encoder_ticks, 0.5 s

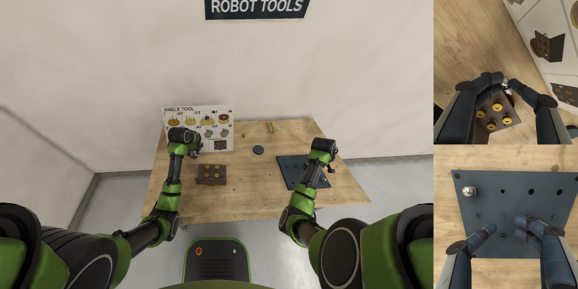R joints 30 17 97 -29 -87 -136, 503 -531 65, 0 0 -100, -17 99 0, 30, tips 0 -24 146, 12 23 146, -12 23 147. L joints -9 14 109 15 -86 157, 577 120 108, 2 2 -100, 82 -57 0, 9, tips 0 14 146, 12 -12 146, -12 -12 146. Torso joints 607. Base. Head 0 52. Camera 110 -1 786, 62 0 -79, 0 -100 0
2394,2244,3156,1715,1062,501,30,0,-24,146,12,23,146,-12,23,147,1951,2212,3288,2223,1073,3837,9,0,14,146,12,-12,146,-12,-12,146,607,0,0,2048,2049,2635

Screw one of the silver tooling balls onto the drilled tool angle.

2399,2248,3145,1717,1072,501,30,0,-24,146,12,23,146,-12,23,147,1892,2231,3237,2289,1093,3624,0,0,10,144,12,-9,145,-12,-11,146,607,0,0,2048,2048,2635
